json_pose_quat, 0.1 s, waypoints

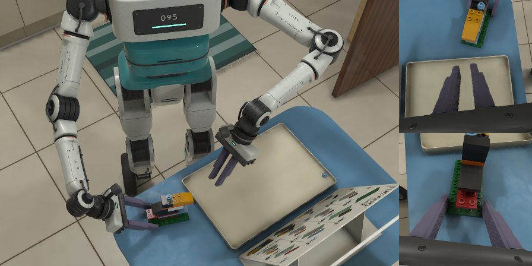R 549 -124 17, -5 73 -68, 100 7 0, 62. L 513 85 135, 23 -43 -87, -88 -47 0, 19. Base. Camera 1241 -133 1462, -56 12 -82, 18 98 3
{"right": {"position": [0.549, -0.124, 0.017], "rotation": [0.292, -0.626, -0.670, -0.273], "gripper": 0.062}, "left": {"position": [0.513, 0.085, 0.135], "rotation": [0.129, 0.830, -0.497, 0.217], "gripper": 0.019}, "base": [0.000, 0.000, 0.000]}

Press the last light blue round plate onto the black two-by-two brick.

{"right": {"position": [0.548, -0.124, 0.014], "rotation": [0.292, -0.627, -0.669, -0.273], "gripper": 0.052}, "left": {"position": [0.507, 0.136, 0.126], "rotation": [0.134, 0.821, -0.513, 0.212], "gripper": 0.029}}
